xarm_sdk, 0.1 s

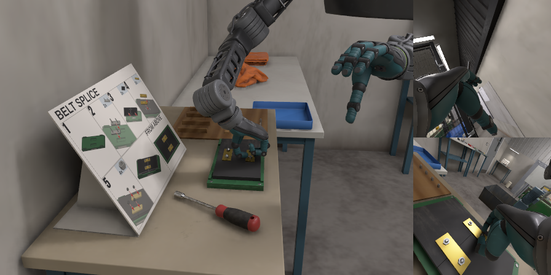R 457 -12 22, -6 -6 -100, -93 36 3, 4, tips 18 33 106, 18 61 108, 6 43 73, -10 40 66. L 539 324 299, 79 22 -57, -55 -15 -82, 96, tips 15 12 123, 21 -106 124, 4 -106 125, -13 -107 122. Base. Camera 1045 698 479, -49 -78 -39, -84 54 -2
right.set_servo_cartesian([457.3, -12.0, 22.4, 178.3, -4.5, -110.9])
right.set_gripper_position(38)
right.move_thumb(17.8, 32.8, 106.4)
right.move_index(18.0, 61.2, 107.7)
right.move_middle(5.9, 43.1, 73.4)
right.move_ring(-9.7, 40.0, 65.9)
left.set_servo_cartesian([538.5, 324.1, 299.1, -124.9, 0.3, -74.6])
left.set_gripper_position(850)
left.move_thumb(15.0, 12.0, 123.1)
left.move_index(21.1, -105.7, 124.2)
left.move_middle(4.0, -106.2, 125.3)
left.move_ring(-12.5, -106.9, 121.6)
base.move(0.0, 0.0, 0.0)

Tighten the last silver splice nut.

right.set_servo_cartesian([457.9, -11.1, 22.3, 178.5, -4.7, -111.1])
right.set_gripper_position(42)
right.move_thumb(17.8, 32.9, 106.4)
right.move_index(17.9, 60.7, 108.3)
right.move_middle(5.8, 43.3, 73.8)
right.move_ring(-9.7, 40.3, 65.5)
left.set_servo_cartesian([538.6, 324.5, 299.3, -124.9, 0.3, -74.6])
left.move_thumb(15.0, 11.9, 123.1)
left.move_index(21.1, -105.6, 124.2)
base.move(-0.1, -0.1, 0.0)
